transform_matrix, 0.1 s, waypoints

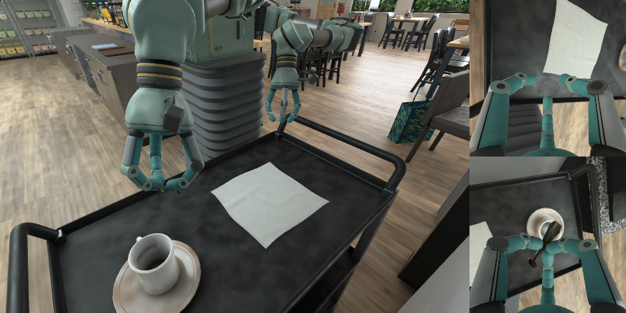R 585 -491 1040, 24 -31 -92, -68 -73 7, 6, tips 0 -17 133, 5 4 131, -9 6 131. L 432 -35 964, 27 -30 -91, 62 -67 40, 43, tips 0 29 147, 26 -15 147, -25 -15 147. Camera 862 -554 1279, -65 49 -57, 62 79 -2
right matrix: 0.697 -0.675 0.240 0.585 -0.606 -0.735 -0.305 -0.491 0.382 0.067 -0.922 1.040; gripper: 0.006; thumb: 0.000 -0.017 0.133; index: 0.005 0.004 0.131; middle: -0.009 0.006 0.131
left matrix: 0.734 0.622 0.273 0.432 0.679 -0.670 -0.299 -0.035 -0.002 0.405 -0.914 0.964; gripper: 0.043; thumb: 0.000 0.029 0.147; index: 0.026 -0.015 0.147; middle: -0.025 -0.015 0.147

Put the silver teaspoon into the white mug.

right matrix: 0.490 -0.834 0.254 0.590 -0.716 -0.551 -0.428 -0.536 0.497 0.028 -0.867 1.044; gripper: 0.000; thumb: 0.000 -0.013 0.130; index: 0.002 0.001 0.129; middle: -0.006 0.004 0.129
left matrix: 0.737 0.619 0.272 0.432 0.676 -0.674 -0.297 -0.035 -0.001 0.403 -0.915 0.964; thumb: 0.000 0.030 0.147; middle: -0.026 -0.015 0.147
